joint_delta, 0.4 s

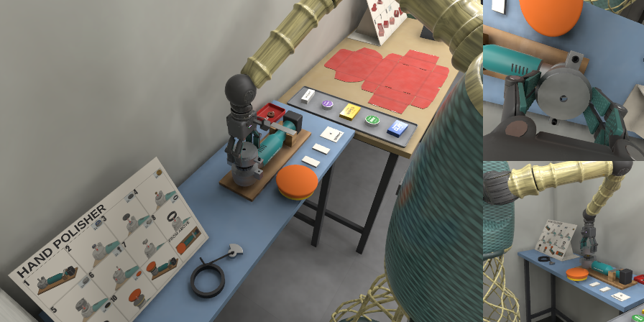R joints 107 34 49 110 94 56 -110, 672 -124 145, -1 0 -100, -1 100 0, 85. Torso joints 807. Base. Camera 162 527 929, 44 -55 -71, -80 -59 -4

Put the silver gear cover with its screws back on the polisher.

R496498498499494495504490
